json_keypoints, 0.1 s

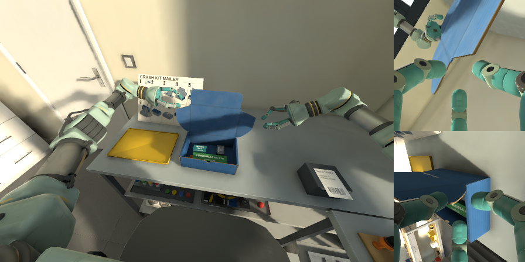R 629 -222 1032, 12 79 -61, -58 -44 -69, 31, tips 0 -23 147, 20 11 146, -21 12 147. L 643 194 1090, 5 -97 -24, 39 24 -89, 32, tips 0 24 146, 21 -12 146, -21 -12 147. Base. Head 9 42. Camera 109 13 1412, 73 12 -67, 16 -99 0
{"right": {"points": [614.3, -316.3, 1105.0, 643.9, -210.9, 1049.7, 614.6, -233.0, 1015.0], "thumb": [0.0, -23.0, 146.5], "index": [19.6, 11.3, 146.4], "middle": [-20.9, 12.1, 146.6]}, "left": {"points": [636.9, 309.9, 1118.6, 653.4, 199.9, 1066.6, 633.1, 187.3, 1113.2], "thumb": [0.0, 24.2, 146.4], "index": [21.0, -12.4, 146.2], "middle": [-20.7, -12.2, 147.0]}, "base": [0.0, 0.0, 0.000], "head": [0.166, 0.733]}

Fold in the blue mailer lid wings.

{"right": {"points": [614.7, -314.8, 1104.8, 644.7, -209.9, 1048.9, 615.4, -232.0, 1014.4], "thumb": [0.0, -22.5, 146.1], "index": [19.9, 11.4, 146.5], "middle": [-20.5, 12.3, 146.6]}, "left": {"points": [638.0, 309.1, 1118.0, 654.5, 199.1, 1065.9, 634.2, 186.5, 1112.5], "thumb": [0.0, 24.0, 146.0], "index": [21.2, -12.5, 146.2], "middle": [-20.5, -12.2, 146.7]}, "base": [0.3, 0.0, 0.000]}
